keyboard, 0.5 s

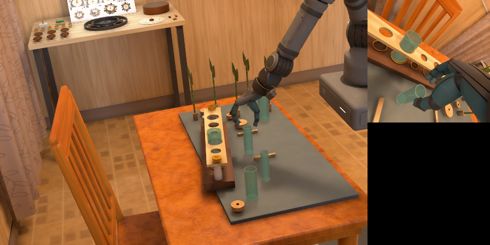R 116 721 1456, 0 100 0, -93 0 36, 43, tips 13 12 105, 17 67 105, 3 68 105. Base. Camera 845, -5 43 90, 99 11 0

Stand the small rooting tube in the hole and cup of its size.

> f7 s1
